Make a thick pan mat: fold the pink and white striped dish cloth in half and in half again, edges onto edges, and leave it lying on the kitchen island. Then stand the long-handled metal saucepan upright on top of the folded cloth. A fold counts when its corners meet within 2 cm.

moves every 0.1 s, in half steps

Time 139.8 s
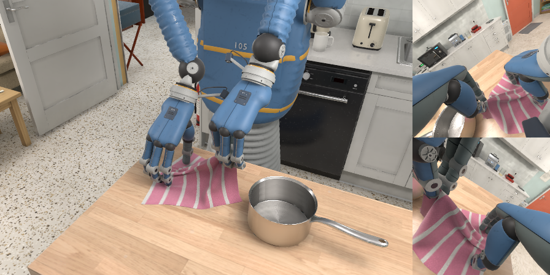C534 R477676468500600500448500415090t526517698i537633700m507633700r478633694e452526558 L516649448500600501556499583000t525437698i537416701m508419699r478419694e576494526

Ri500500499
hold
hold
hold
hold
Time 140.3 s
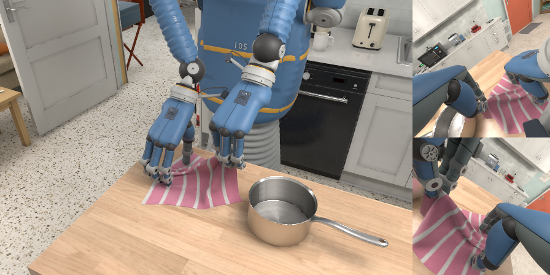C534 R477677468500600500448500415090t526517698i537633699m507632699r478633694e453526558 L516649448500600501556499583000t525437698i537416701m508419699r478419694e576494526

hold
Rt500504500i500496500m500497500r500497500
Rt500512500i500487500m500489500r500488500
R500504504t500512500m500488500r500488500
Rt500511500i500488500m500489500r500488500
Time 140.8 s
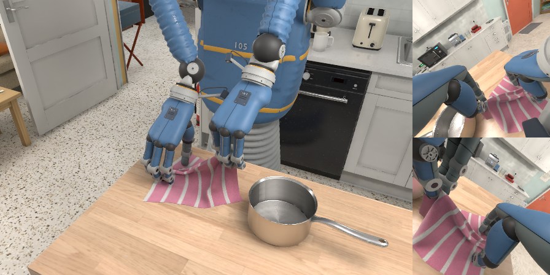C534 R477677468500600500448500415069t526526698i537621699m507621699r478621694e452526558 L516649448500600501556499583000t525437698i537416701m508419699r478419694e576494526

Rt500509500i500496500m500496500r500495500
Rt500502500i500496501m500496501r500497500
Rt500503500
R501504506t501503499i500499500m500499500r500496500
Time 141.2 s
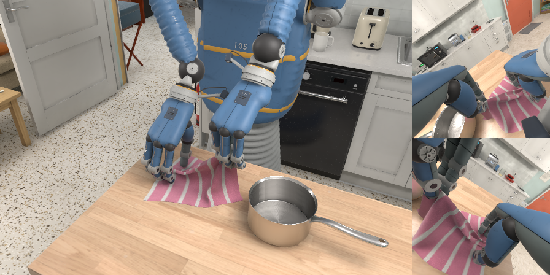C534 R477676468500600500448500415059t526531698i537616700m507616700r478617694e452527558 L516649448500600501556499583000t525437698i537416701m508419699r478419694e576494526

Rt501516498i500492499m500496499r500495500
Rt502525495i500487497m500493498r500495500
Rt501517497i500489498r500497500
Rt500505500m500495500r500495500
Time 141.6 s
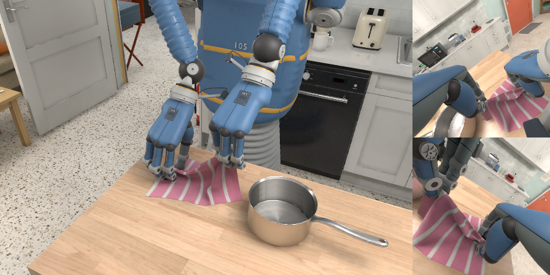C534 R477677468500600500448500415029t528553694i537605697m507610698r478611694e452527558 L516649448500600501556499583000t525437698i537416701m508419699r478419694e576494526

Rt498481504i500512503m500506502r500505500
Ri501515503m500509502
R498498504500500500500t499485502i501515503m500510502
Rt500492500i501510501
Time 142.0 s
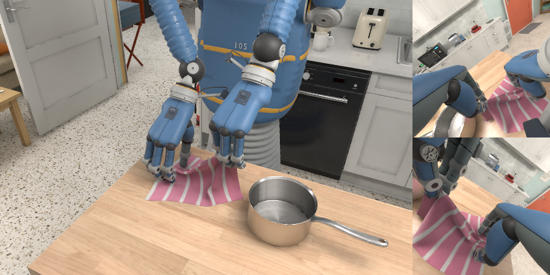C534 R477676468500600500448500415058t526534698i537618700m507618700r478616694e452526558 L516649448500600501556499583000t525437698i537416701m508419699r478419694e576494526

Rt500497500
Rt501500500i500503500
Rt500502500i500501500
Ri499499500m501500500
Rt500501500m500499500
Ri499497500
Ri500497500m500499500
Ri500497500m500498500
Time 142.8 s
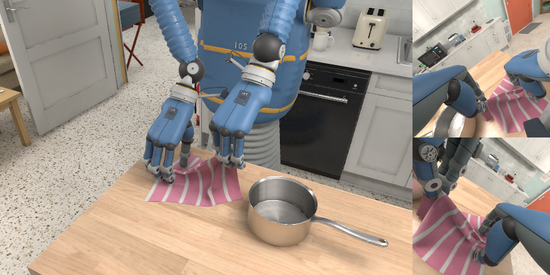C534 R477676468500600500448499415058t526534698i537618700m507617700r478616694e452526558 L516649448500600501556499583000t525437698i537416701m508419699r478419694e576494526

Ri500497500
Ri500497499
Ri500497499
hold
hold
